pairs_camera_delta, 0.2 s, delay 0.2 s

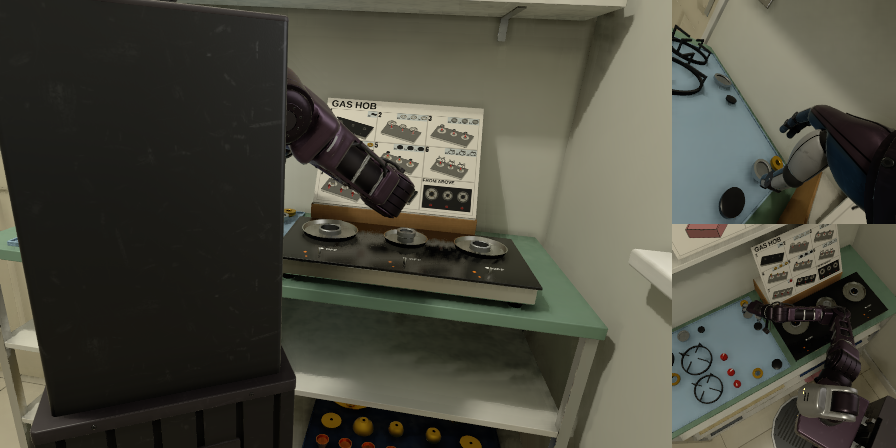R -173 -123 1110, -17 79 59, -31 -61 73, 61, tips 13 2 105, 20 76 106, 6 76 105, -8 34 56, -18 33 50. Base. Camera 417, 6 -94 -33

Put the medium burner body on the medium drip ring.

position x=+7 y=+11 z=+45 rotation rx=-8.6 ry=+0.6 rz=-3.2 grip=+2 thumb thumb_x=+0 thumb_y=-1 thumb_z=+0 index index_x=-1 index_y=+2 index_z=+0 middle middle_x=+0 middle_y=+2 middle_z=+0 ring ring_x=+0 ring_y=+0 ring_z=-1 little little_x=+0 little_y=+0 little_z=-1 | base forward=+0 left=+0 turn_left=+0.0
